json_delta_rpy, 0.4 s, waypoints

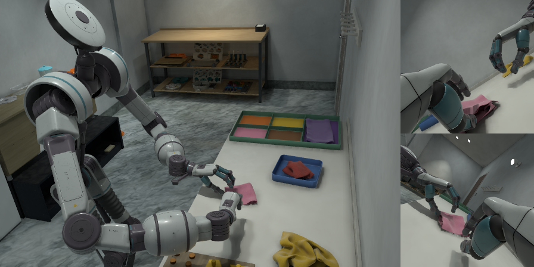R 670 -132 62, 12 58 -81, 17 79 59, 12, tips 22 42 153, 30 74 155, 6 74 154. L 611 35 50, 71 -10 -70, -69 10 -72, 44, tips 21 -25 153, 30 -90 154, 6 -90 154. Base. Camera 842 -1306 1024, -21 87 -45, 98 20 -7

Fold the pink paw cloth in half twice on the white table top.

{"right": {"position": {"x": 0.3, "y": -0.1, "z": 0.3}, "thumb": {"thumb_x": 0.1, "thumb_y": -0.4, "thumb_z": 0.1}, "index": {"index_x": 0.0, "index_y": -0.5, "index_z": -0.5}, "middle": {"middle_x": 0.0, "middle_y": -0.1, "middle_z": 0.0}}, "left": {"position": {"x": 0.6, "y": -24.6, "z": -0.8}, "rotation": {"roll": 0.1, "pitch": -0.1, "yaw": 1.9}, "thumb": {"thumb_x": -0.1, "thumb_y": 0.2, "thumb_z": 0.0}, "index": {"index_x": 0.0, "index_y": 0.5, "index_z": 0.0}, "middle": {"middle_x": 0.0, "middle_y": -0.1, "middle_z": 0.0}}, "base": {"forward": 0.1, "left": -0.1, "turn_left": 0.0}}
